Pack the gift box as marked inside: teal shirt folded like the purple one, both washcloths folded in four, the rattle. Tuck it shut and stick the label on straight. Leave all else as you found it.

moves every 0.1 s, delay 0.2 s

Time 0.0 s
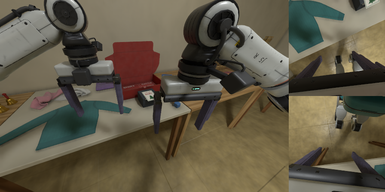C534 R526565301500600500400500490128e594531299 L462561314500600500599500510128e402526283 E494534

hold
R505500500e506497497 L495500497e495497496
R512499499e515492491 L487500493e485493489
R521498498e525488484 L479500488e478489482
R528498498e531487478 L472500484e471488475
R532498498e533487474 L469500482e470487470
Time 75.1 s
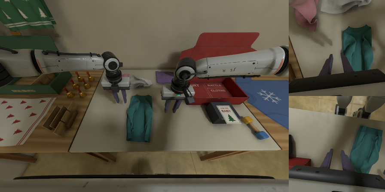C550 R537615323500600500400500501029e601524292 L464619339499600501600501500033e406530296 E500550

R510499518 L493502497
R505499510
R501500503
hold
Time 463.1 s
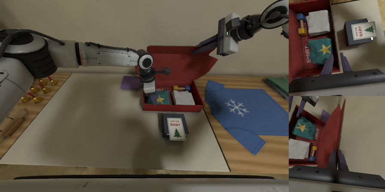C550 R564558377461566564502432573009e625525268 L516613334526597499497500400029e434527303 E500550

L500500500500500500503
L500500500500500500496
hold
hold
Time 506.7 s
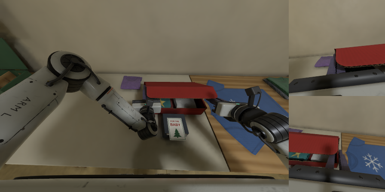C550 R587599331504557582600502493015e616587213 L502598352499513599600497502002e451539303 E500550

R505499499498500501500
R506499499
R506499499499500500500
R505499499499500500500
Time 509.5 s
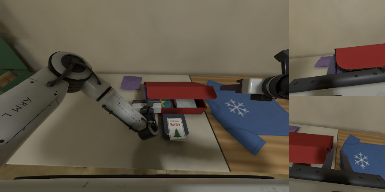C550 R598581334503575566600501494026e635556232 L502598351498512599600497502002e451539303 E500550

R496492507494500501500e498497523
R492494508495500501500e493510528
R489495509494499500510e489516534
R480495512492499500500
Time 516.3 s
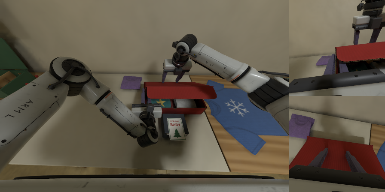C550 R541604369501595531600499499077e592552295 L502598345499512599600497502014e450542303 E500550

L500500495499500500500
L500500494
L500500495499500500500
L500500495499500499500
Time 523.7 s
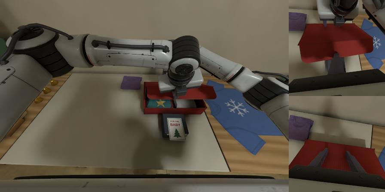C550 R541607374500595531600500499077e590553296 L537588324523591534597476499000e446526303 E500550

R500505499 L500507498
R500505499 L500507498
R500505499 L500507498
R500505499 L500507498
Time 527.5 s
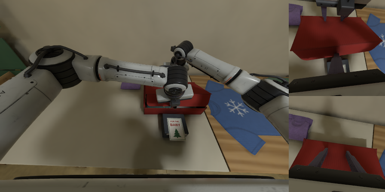C550 R541611373500595531600500500077e590554296 L537606325523591534597476499000e447535304 E500550

L502505504501500500500
R500504498 L502505504
L502505504
R500504498 L501505505
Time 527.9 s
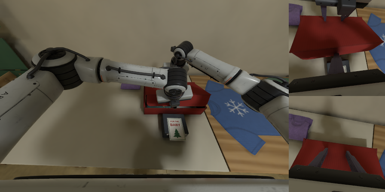C550 R541611373500595531600500499077e590555296 L538608326522591534597476499000e448537304 E500550

L500505505
R500504498 L499505505
L499505506
R500505498 L500505506
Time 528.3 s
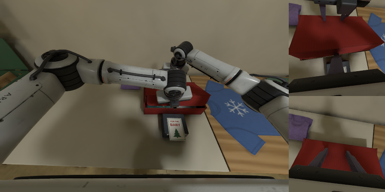C550 R541611373500595531600500500077e590555296 L538609327523591534597476499000e448538304 E500550

L500505505
L499504505
L499504506
hold
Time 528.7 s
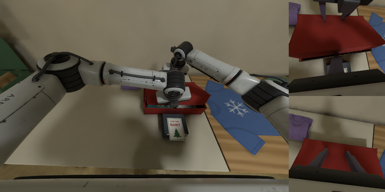C550 R541611373500595532600500499077e590555296 L538611328523591534597476499000e448539304 E500550

R500505498 L500502504
hold
hold
hold
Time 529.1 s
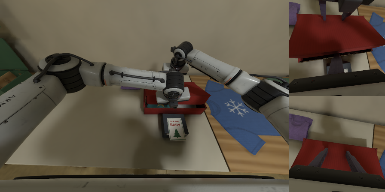C550 R541611373500595532600500499077e590555296 L538612329523591534597476499000e448540304 E500550

hold
R500505497 L499501503
L499502503
L499502503
R500506497 L499502503
L499502502
R500507497 L499503502
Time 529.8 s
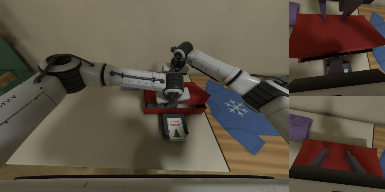C550 R541611373500595532600500499077e590555296 L538613329523591534597476499000e448540304 E500550

L499503502
R500506497 L499503502
L500503502
R500506497 L500502501
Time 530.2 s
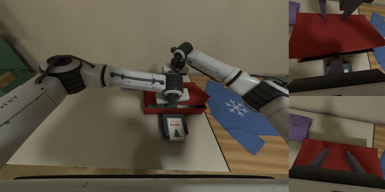C550 R541612373500595532600500499077e590555296 L538614329523591534597476499000e448541304 E500550

L500501501
R500507496 L499501501
R500508496 L499501501
R500508496 L500500501
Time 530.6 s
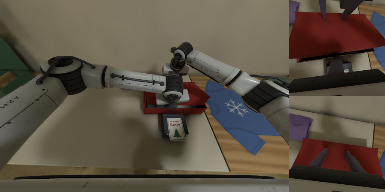C550 R541612373500595532600500499077e590555296 L538615329523591534597476499000e448541303 E500550

R500508496 L500500501
hold
R499508496 L499499502
hold
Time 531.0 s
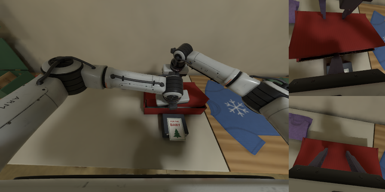C550 R541613373500595532600500499077e591556295 L538616328523591534597476499000e448542303 E500550

hold
hold
hold
R499507496 L499499500
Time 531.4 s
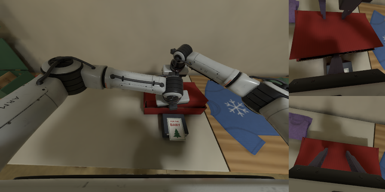C550 R541613372500595532600500500077e591556295 L538615327523591534597476499000e448541303 E500550

R499508496 L499499497
R499508496 L499498494e500496500
R499507497 L498495493e499493501
L500492492
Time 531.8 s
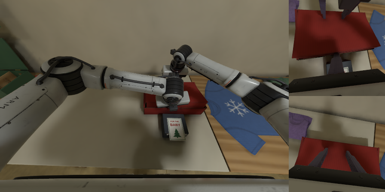C550 R541615372500595532600500500077e591556295 L538615326523591534597476499000e448541303 E500550

L500489493
L501486497
L500487499
L501486501
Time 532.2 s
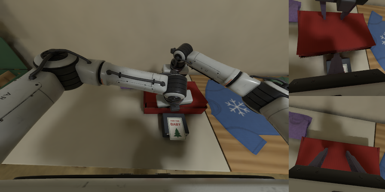C550 R541613372500595531600500500077e591556295 L538609323523591535597476499000e448536304 E500550

L502485502
L502486503
L502487504
L502491505
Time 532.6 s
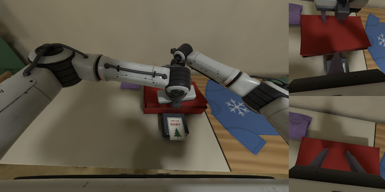C550 R541613372500595531600500500077e591556295 L538602324523591535597476499000e448533304 E500550

L502495506
L502498508
L502499510
L502500512
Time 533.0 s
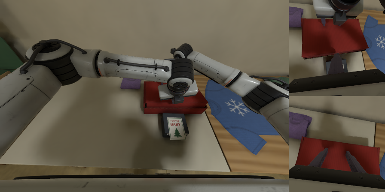C550 R541613372500595531600500500077e591556295 L539599326523591535597476499000e448532304 E500550

L502500513e502498500
L503500513e503497499
L503500513
L502500511
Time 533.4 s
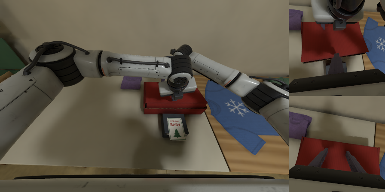C550 R541614372500595532600500499077e591556295 L540600332523591534597476499000e450532304 E500550

L501498508
L501500504
hold
hold
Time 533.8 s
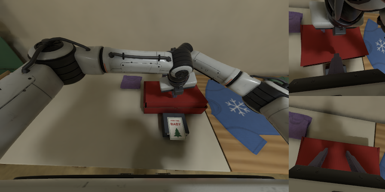C550 R541612372500595531600500499077e591555295 L541598335523591534597476499000e451532303 E500550

L500500500
hold
L500502501
L500505501
L501506500
L501506500
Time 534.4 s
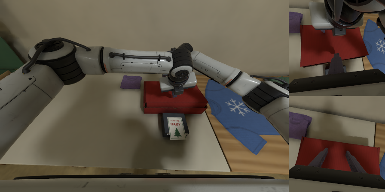C550 R541612372500595531600500499077e591555295 L541599335523591535597476499000e451532303 E500550

L500506500
L500507500
L500507500
L500506500
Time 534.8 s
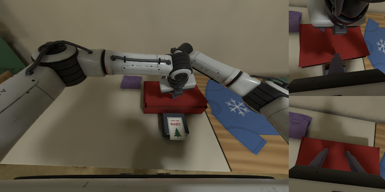C550 R541612372500595531600500499077e591555295 L541601335523591534597476499000e451534303 E500550

L500506500
L501506500
L501505500
L500505500
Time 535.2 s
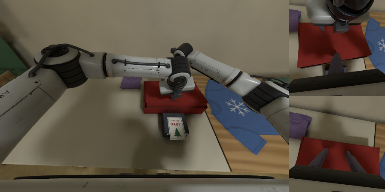C550 R541612372500595531600500499077e591555295 L541604335523591535597476499000e451535303 E500550

L500506500
R500505498 L500506500
L500506501
L500506501
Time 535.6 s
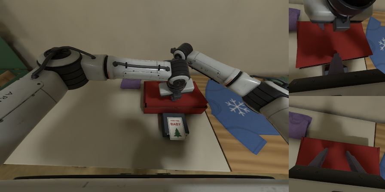C550 R541613372500595531600500499077e591556295 L541606335523591534597476499000e451536303 E500550

L500506500
L500507500
L501507500
L501506501
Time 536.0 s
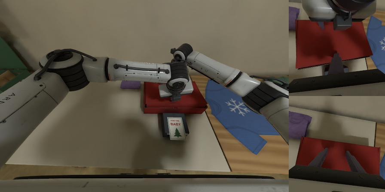C550 R541613372500595531600500499077e591556295 L541609334523591534597476499000e451538303 E500550

L500506500
L500506500
L500507499
L500507499
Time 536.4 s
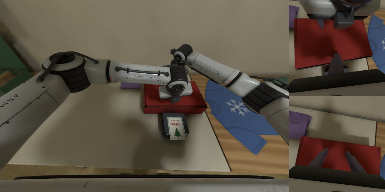C550 R541614371500595530600500499077e591556295 L541611334523591534597476499000e452539303 E500550

L500507499
L500506499
L500506499
hold
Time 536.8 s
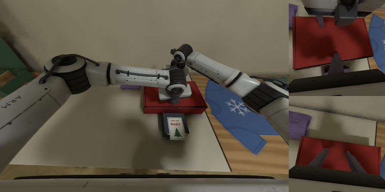C550 R541614371500595530600500499077e591556295 L541613334523591535597476499000e452540303 E500550

hold
hold
L500501499499501500500
L500502499
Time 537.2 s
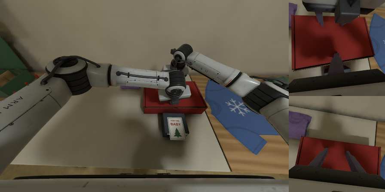C550 R541614371500595531600500499077e591556295 L541615334523591535597476499000e452541303 E500550

hold
L500502499
L500502500
L500503500
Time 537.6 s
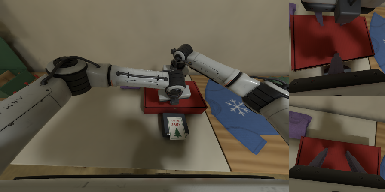C550 R541614371500595531600500499077e591556295 L541615334523591534597476499000e452541303 E500550

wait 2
L500501500
L501502500
Le502497500
L500500500e500500500
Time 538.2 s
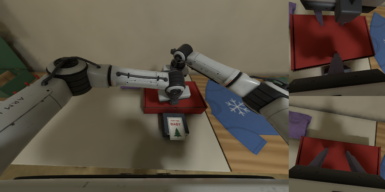C550 R541614371500595531600500499077e591556295 L541615334523591534597476499000e452542303 E500550

hold
hold
hold
hold
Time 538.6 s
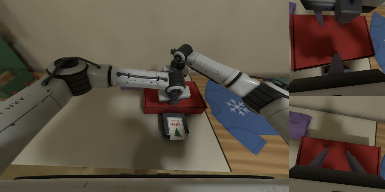C550 R541614371500595531600500499077e591556295 L541616334523591534597476499000e452542303 E500550

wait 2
R500498500 L500499500
R500496500 L500497499
R500494500 L499495499
R500494500 L498494499
R500494500 L499493499
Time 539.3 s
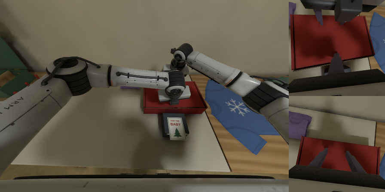C550 R541612371500595531600500499077e591555295 L541615334523591534597476499000e451541303 E500550

R500494500 L499494499
R500495500 L500495500
R499496500 L500496500
hold
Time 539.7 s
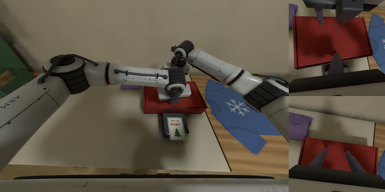C550 R541610371500595530600500499077e591554295 L541612333523591534597476499000e451540303 E500550

hold
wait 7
L500501500
hold
hold
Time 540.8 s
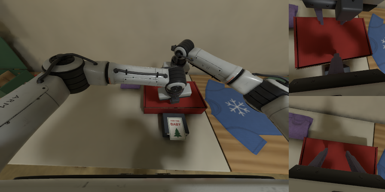C550 R540609371500595531600500499077e591554296 L541611333523591534597476499000e451540303 E500550

hold
R501496500501499502497 L492494501499500498500
R502492500503498503491 L483487502499500496500
R502488500505497505500 L474481505500500495500
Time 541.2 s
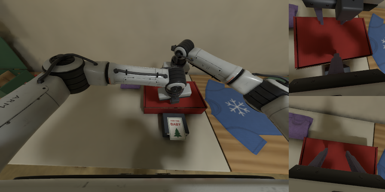C550 R540609371499595531600502500077e591554295 L539611333524591533597475499000e448540303 E500550

R502486500505496506485 L469478506500500494500
R503486500505496507500 L465479507499500493500e451491497
R502487499506496507494 L464481508499501493500e453492494
R502489498506496507500 L464484510499501494500e456497491
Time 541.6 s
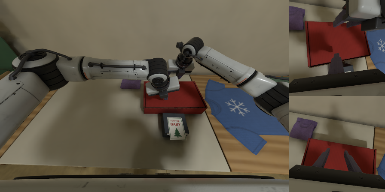C550 R542603371489592538599510505062e599554291 L526602336532589533594466499000e430537303 E500550

R502490498507495508495 L465485512500501495500
R501492498508494510500 L464486512500500495500
R501493497508494511496 L464488511499500496500
R501493496508494511500 L463489513499501496500
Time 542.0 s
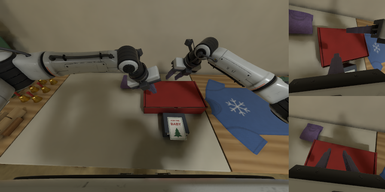C550 R542598370475585546597521514051e608556284 L510594341540585533591458498000e410535298 E500550

R501494496509494510495 L462491515499501496500
R501494495509494510500 L462492516500500496500
R501494494508494511496 L463494515500500496500e474500482
R501496494508494510500 L465496514500500496500
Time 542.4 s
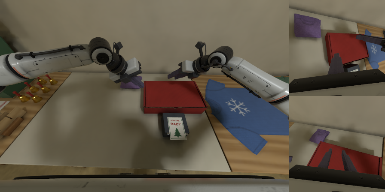C550 R543595369458573554591533527042e617559274 L494590347546583532588452498000e396537290 E500550

R501497494507495509500 L468497513500500497500
R501498495505496507500 L475499509499500498500
R501498497504497505500 L482499506499500498500
R501499499 L491500503
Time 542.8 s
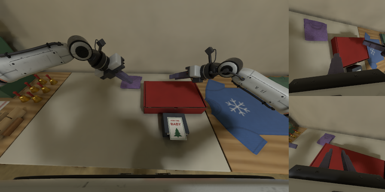C550 R543594366445561557583541537038e622561266 L480588352551580531585448498000e387538284 E500550

R501500499501500501503 L497500501
R500500500500500500500
hold
hold
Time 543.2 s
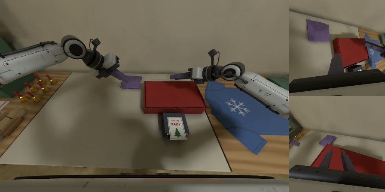C550 R544593366442558558582542539038e623561264 L478588353551580531585447498000e386539282 E500550

R500501500500500500495
hold
R500500499
R500500499500500500506
